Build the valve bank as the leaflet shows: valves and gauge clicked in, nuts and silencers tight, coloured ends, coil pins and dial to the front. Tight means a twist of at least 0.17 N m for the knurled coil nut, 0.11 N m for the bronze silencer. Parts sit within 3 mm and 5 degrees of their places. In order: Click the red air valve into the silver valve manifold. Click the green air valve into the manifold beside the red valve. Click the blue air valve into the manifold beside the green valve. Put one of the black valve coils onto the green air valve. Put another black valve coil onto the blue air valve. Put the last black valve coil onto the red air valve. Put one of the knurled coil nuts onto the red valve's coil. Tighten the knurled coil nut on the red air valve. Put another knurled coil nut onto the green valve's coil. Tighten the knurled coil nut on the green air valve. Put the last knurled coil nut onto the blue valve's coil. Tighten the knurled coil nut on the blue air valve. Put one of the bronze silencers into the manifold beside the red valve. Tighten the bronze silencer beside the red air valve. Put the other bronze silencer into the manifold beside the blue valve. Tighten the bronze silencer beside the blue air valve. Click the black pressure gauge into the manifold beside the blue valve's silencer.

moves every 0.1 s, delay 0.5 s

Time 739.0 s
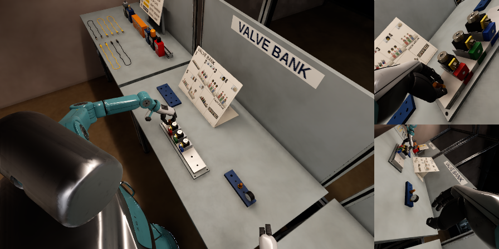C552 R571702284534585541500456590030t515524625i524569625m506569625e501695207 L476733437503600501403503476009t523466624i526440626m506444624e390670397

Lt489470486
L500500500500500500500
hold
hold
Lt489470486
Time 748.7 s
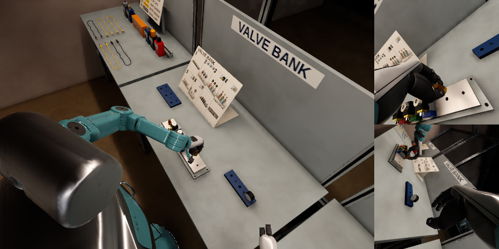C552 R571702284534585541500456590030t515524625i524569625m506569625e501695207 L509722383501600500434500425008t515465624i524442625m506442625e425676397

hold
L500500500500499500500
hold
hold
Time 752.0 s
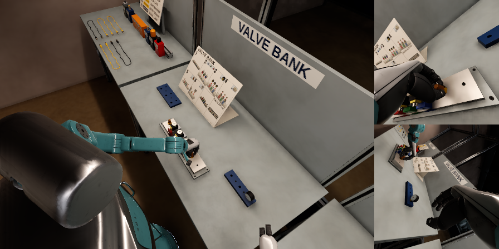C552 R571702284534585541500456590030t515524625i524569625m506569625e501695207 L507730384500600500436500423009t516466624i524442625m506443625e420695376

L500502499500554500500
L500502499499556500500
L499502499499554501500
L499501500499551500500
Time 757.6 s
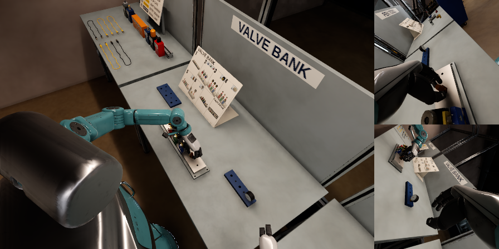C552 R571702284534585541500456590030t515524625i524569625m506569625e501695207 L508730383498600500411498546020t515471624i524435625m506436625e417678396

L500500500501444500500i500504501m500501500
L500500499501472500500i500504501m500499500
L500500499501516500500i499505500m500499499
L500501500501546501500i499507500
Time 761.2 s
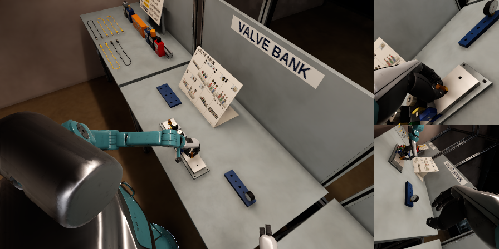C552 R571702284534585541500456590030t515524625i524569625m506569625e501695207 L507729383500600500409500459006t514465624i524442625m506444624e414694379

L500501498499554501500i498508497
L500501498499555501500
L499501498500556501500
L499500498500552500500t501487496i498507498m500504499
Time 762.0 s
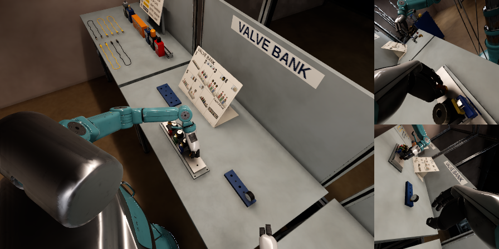C552 R571702284534585541500456590030t515524625i524569625m506569625e501696207 L508729384500600500460500592006t516464624i524441625m506446624e430675396

Lt500501500i500497500m500497500
Lt500504499i500495500m500492500
Lt500504499i500497500
L499500501500489500500t500504500i500498500m501494501
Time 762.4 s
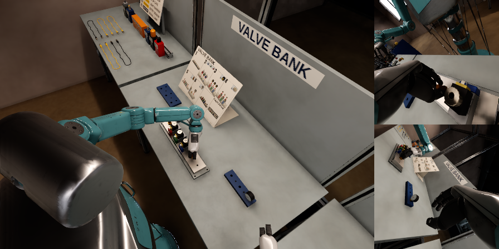C552 R571702284534585541500456590030t515524625i524569625m506569625e501696207 L508729383500600500499500600008t515466624i524440625m506445624e444671393

L500500501500468500500t500502501
L499501500500452500500t500500501
L499500500500446500500m500499500
L500499500500445499500
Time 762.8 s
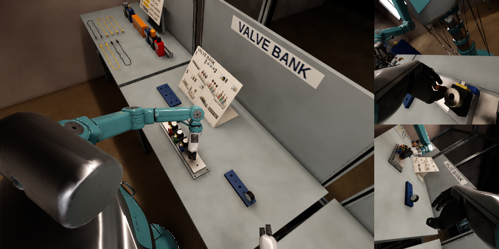C552 R571702284534585541500456590030t515524625i524569625m506569625e501696207 L508729383500600500499500600016t515469624i524437625m506440624e444671393

L501499500500446499500
L500500499500447499500t500494499i500503500m500505500e467514491
L500500499500448499500i500504500m500505500
L500500499500448499500t500494500m500505500e487527475
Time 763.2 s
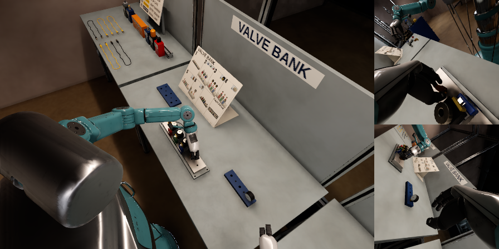C552 R571702284534585541500456590030t515524625i524569625m506569625e501696207 L507730383499600501451499587021t515472625i524436625m507436625e432675396

L501500500500446499500t500496500i500504500m500505500
L501500500501445499500t501502500i500504500m500505500
L501499501501445500500t501502500i500504500m500500499
L500500500501458500500i500505500m500499500
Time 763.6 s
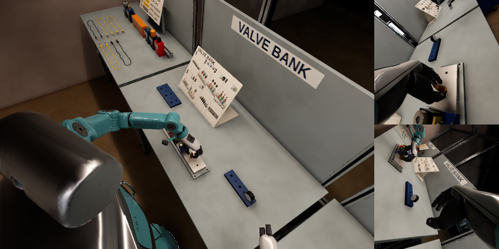C552 R571702284534585541500456590030t515524625i524569625m506569625e501695207 L507730383499600500404499526017t515469624i524437625m506437625e415679395

L500500499501498500500i500505500
L500501500501536501500t500498500i499502500
L499501501500553501500t501491498i499502499m500504499
L499500500500555500500t501484495i498505497m500507497
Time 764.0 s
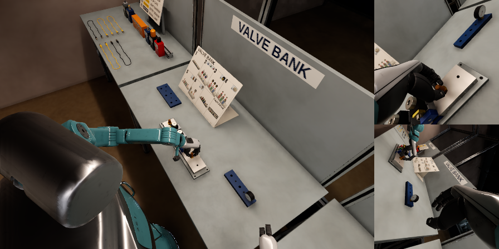C552 R571702284534585541500456590030t515524625i524569625m506569625e501696207 L508730383500600500413500450011t514468625i524442625m506442626e413691382

L500500500500554500500t501481493i498509496m499509496
L500500501499553500500t501483494
L500500501499553500500t501483494i498510496m499509496
L501499501499554500500t500483494
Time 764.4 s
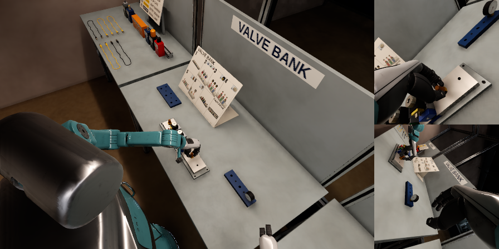C552 R571702284534585541500456590030t515524625i524569625m506569625e501696207 L508730383500600500409500459011t515468625i524444626m506441626e415693380

L501499501500555500500i498509497
L501499501500555500500
L501499501499556500500
L501499500499553500500t499487496i498507498m500507497
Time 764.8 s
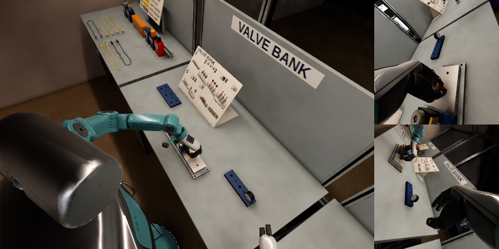C552 R571702284534585541500456590030t515524625i524569625m506569625e501696207 L507730383499600501410499544006t516465624i524445625m506442625e416678396

L501499500500533500500t500496499i499502499m500502499
L500499500500508500500t500501500i500499500m500499500
L500500500500480500500t500501500i500499500m500498500
L500500500500459500500t500502500i500498500m500498500
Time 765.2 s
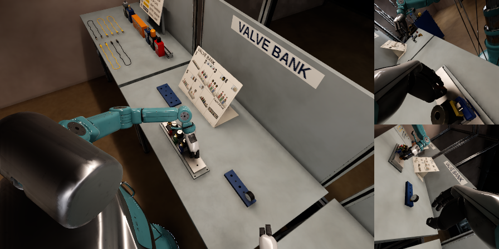C552 R571702284534585541500456590030t515524625i524569625m506569625e501696207 L507730383499600501460499592006t517465624i524445625m506442625e429675397

L500500500500448500500t500502500i500498500m500497500
L500500500500445499500t500505500i500493500m500495500
L500500500500446499500t499503500i500492499
L500500500500448499500t499497500i499500500m501503500e464514492
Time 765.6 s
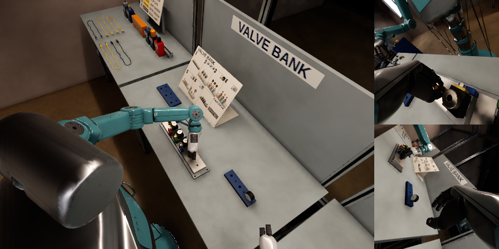C552 R571702284534585541500456590030t515524625i524569625m506569625e501696207 L507730383499600500485500599010t517467624i525443626m506441625e439673395

L500500499500448500500t499494500i499500500
L500500499500447500500i499499500e483526476
L501500500500446499500t500495500i500497500m500506500
L500501501500445499500t500498499i500502500m500502499
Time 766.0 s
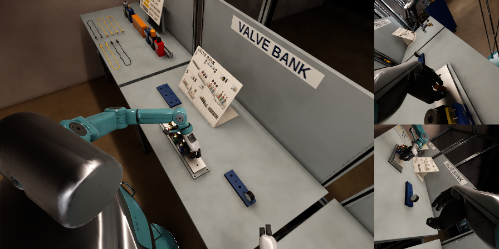C552 R571702284534585541500456590030t515524625i524569625m506569625e501696207 L507730383499600501426499567016t516470624i525439626m506437625e424676397

L500501500501444500500t502491497i500507499m499504498
L500501499501447501500t503484494i499510497m499506496
L501500499501481501500t503482493i499509497m499506497
L502500499501524501500t504482494
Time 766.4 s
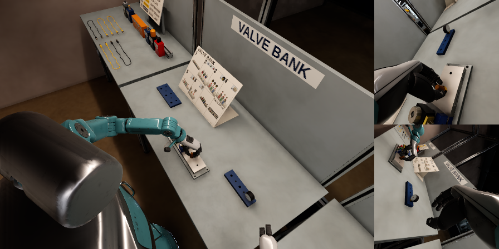C552 R571702284534585541500456590030t515524625i524569625m506569625e501695207 L507729383499600500400499496012t515466625i524437625m507440626e412684391

L501500500500549500500t505483494
L501500499499555500500
L501500499500555501500
L501500498500554500500
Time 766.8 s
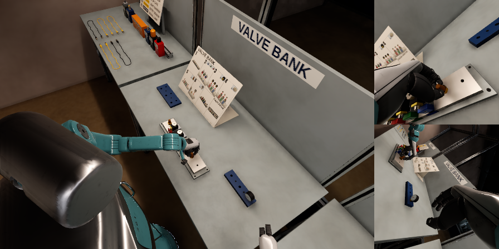C552 R571702284534585541500456590030t515524625i524569625m506569625e501696207 L507730383500600500428500430007t513464624i524441625m506444624e417696374

L501500498499553500500
L501500498499552501500i498509497
L500500498499553501500
L500500498499555500500
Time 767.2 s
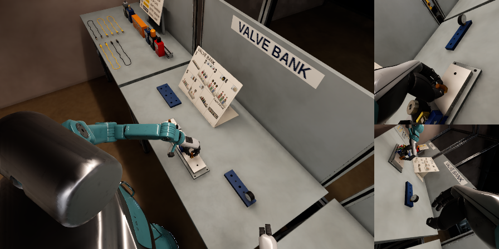C552 R571702284534585541500456590030t515524625i524569625m506569625e501695207 L507730384500600501400500490005t514463624i524440625m505445623e412688386

L499500497499556500500t504484494m501502499
L499500497500555501500
L498500497500541502500t502492498i499504499m500501500
L497500498500519502500t499500500i500499500m499500500
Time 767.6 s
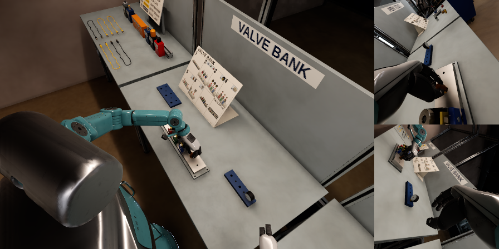C552 R571702284534585541500456590030t515524625i524569625m506569625e501696207 L508730384500600501429499570005t515463624i524440625m505446623e422676397

Lt499501500m499499500
Lt500501500i500498500m500497500
Lt501501499i500497500m500497500
Lt501502499i500496500m500496500
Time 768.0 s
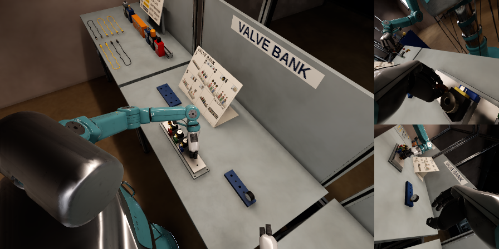C552 R571702284534585541500457590030t515524625i524569625m506569625e501696207 L508730384501600500489500599005t515463624i524440625m506446623e438673395

Lt501502499i500498500m500496500
L499500500500496500500t501502500m500496500
L500500500501478500500i500501500m500498500
L500500500501457500500m500498501
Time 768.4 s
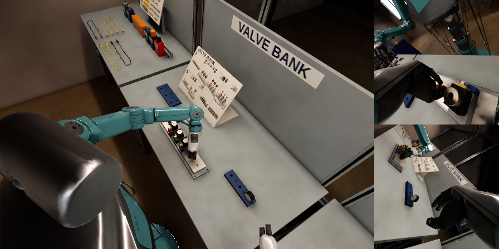C552 R571702284534585541500456590030t515524625i524569625m506569625e501695207 L508729383500600500498500600010t514466624i524438625m505444623e444671393

L499500501500447500500t500501500i500499500m501497501
L499500501499445499500t500501500i500499500
L500500500500446499500m501497501
L500500499500447499500t500499501i500501501m500500501e464512495
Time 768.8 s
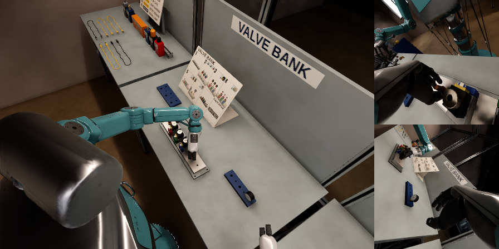C552 R571702284534585541500456590030t515524625i524569625m506569625e501695207 L508730383500600501485499599016t515469624i524436625m505439623e440673394

L501499499500447499500t500497501i500504501m500503501
L501499499500447499500t500496500i500505500m500504500e483524478
L501499500500447499500t500495500i500507500m500505500
L500500500500446499500t500495500i500507500m500505500
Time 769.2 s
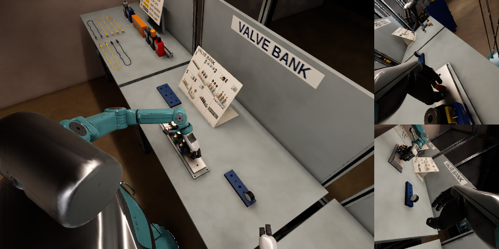C552 R571702284534585541500456590030t515524625i524569625m506569625e501696207 L507730383499600501426499567019t515470624i524435625m506437624e424677397

L500500500501445500500i500506500m500505500
L500500500501447500500t501498499i499503499m500501499
L500501501501480500500t502491497i498505498m500503498
L500501501501524501500t503484494i498507497m500506496
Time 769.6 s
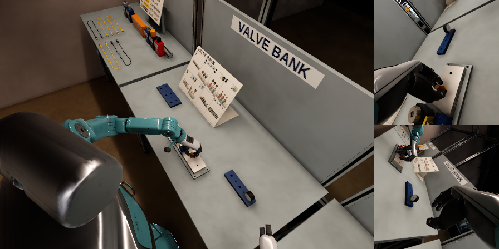C552 R571702284534585541500456590030t515524625i524569625m506569625e501695207 L507730383499600500401499486012t515467624i524440626m506440625e412687388

L499501501501549501500t503480493i498508496m500508496
L500500501500555500500t502481493
L500500500500555500500i498509496m499509496
L500500500500554500500
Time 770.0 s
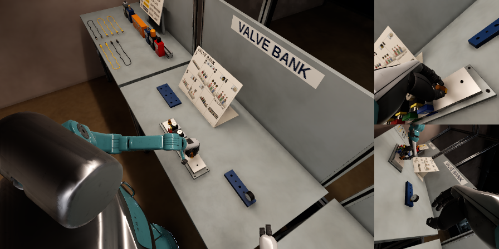C552 R571702284534585541500456590030t515524625i524569625m506569625e501696207 L508730383501600499427500432008t514466625i524444626m506442625e417696375

L500500501499553500500i498509497
L500500501499553500500
L500500501500554500500
L500500500500555500500
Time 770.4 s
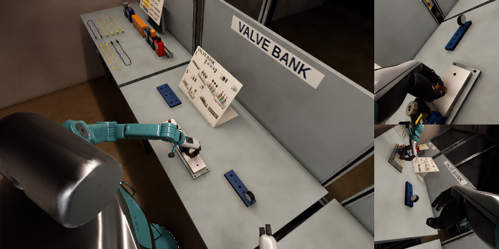C552 R571702284534585541500456590030t515524625i524569625m506569625e501696207 L507730383499600500400499490007t515465624i524443625m507442625e412688387

L501500500500556500500
L501500500500556500500t501484494
L500500499500541500500t500492498i499504499m500504499
L500500499500519501500t500501500i500499500m500499500
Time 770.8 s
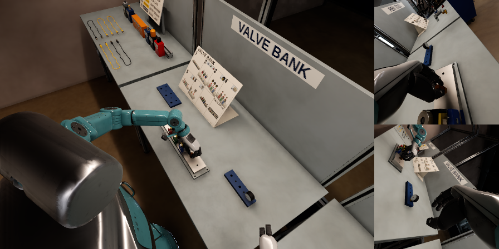C552 R571702284534585541500456590030t515524625i524569625m506569625e501696207 L507730383500600501429499570006t515464624i524443625m506442625e422676397

L499500499500491501500
L499500500500465500500t500501500i500498500m500497500
L499500500500450500500t500501500i500497500m500497500
L500500500500445500500t501502500i500496500m500496500
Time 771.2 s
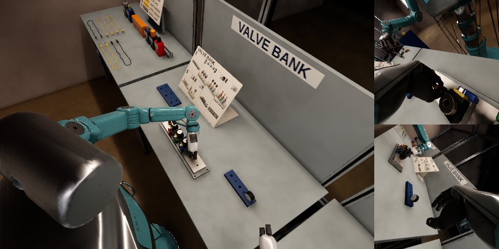C552 R571702284534585541500456590030t515524625i524569625m506569625e501696207 L507730383501600500494500600007t515465624i524443626m506442625e442672394

L501500500500445500500t500505500i500493500m500495500
L500500499500447499500t500504500i500495500e460511497
L500499499500447499500t500495500i499506500m501504500e468519486
L500499500500447499500t500494500i499506500m501505500
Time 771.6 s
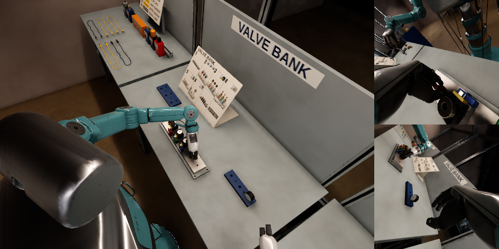C552 R571702284534585541500456590030t515524625i524569625m506569625e501696207 L507730383499600501457499590011t515467624i524441626m506439625e431675396

L501500500500447499500i499506500
L501500500501446499500t500495500i500502499m500502500e500532464
L501500501501444499500t500497499i500503499
L500500501501443500500t502490497i499506498m499505498
